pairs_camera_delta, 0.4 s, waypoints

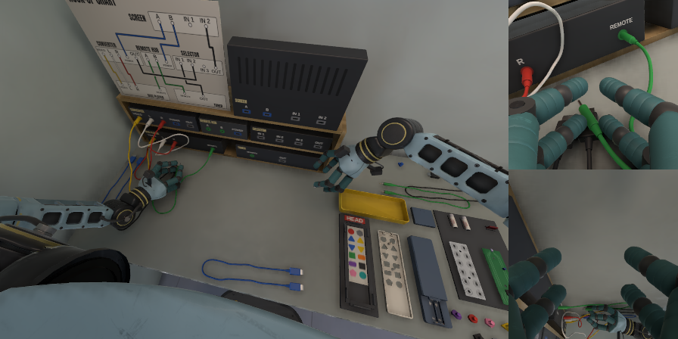R 199 21 607, -49 44 75, -16 80 -57, 50, tips 18 -33 131, 19 33 131, -19 33 131, -19 -33 131. L -269 -1 722, 48 -55 68, 81 57 -11, 8, tips 19 13 131, 19 -12 131, -19 -13 131, -19 13 131. Base. Head 17 54. Camera 1422, 0 -58 -81

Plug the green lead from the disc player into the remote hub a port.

R: position x=+0 y=+1 z=+0 rotation rx=-0.2 ry=-0.6 rz=-0.3 grip=+1 thumb thumb_x=+0 thumb_y=+0 thumb_z=+0 index index_x=+0 index_y=+1 index_z=+0 middle middle_x=+0 middle_y=+1 middle_z=+0 ring ring_x=+0 ring_y=+0 ring_z=+0 | L: position x=+0 y=+0 z=+0 rotation rx=-0.1 ry=-1.4 rz=-2.1 grip=+1 thumb thumb_x=+0 thumb_y=+0 thumb_z=+0 index index_x=+0 index_y=-1 index_z=+0 middle middle_x=+0 middle_y=+3 middle_z=-1 ring ring_x=+0 ring_y=+0 ring_z=+0 | base forward=+1 left=+0 turn_left=+0.0
